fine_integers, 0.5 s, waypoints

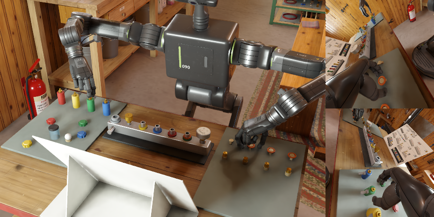R 435 -328 99, 0 1 -100, 65 76 1, 43, tips 15 18 124, 24 75 125, 6 75 125, -10 40 66, -22 39 59. L 425 317 25, 0 0 -100, -24 97 0, 42, tips 15 -18 124, 24 -75 125, 6 -75 125, -10 -40 66, -21 -39 60. Base. Camera 1540 442 896, -77 -32 -56, -38 92 0
43516,-32766,9908,-10828,-29476,-98,4271,1503,1764,12383,2355,7524,12499,580,7545,12513,-990,4045,6607,-2152,3877,5938,42502,31675,2456,-3819,31181,-28,4202,1459,-1801,12418,2396,-7487,12545,615,-7519,12547,-1000,-4030,6616,-2147,-3907,5976,0,0,0

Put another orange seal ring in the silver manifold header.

43494,-32734,9920,-10827,-29472,-98,4268,1532,1699,12382,2353,7530,12496,582,7539,12517,-992,4049,6608,-2130,3870,5940,42498,31675,2459,-3816,31181,-33,690,1463,-2929,12429,2397,-6271,12547,615,-6253,12549,-1008,-4007,6583,-2076,-3897,5916,-2,54,-2
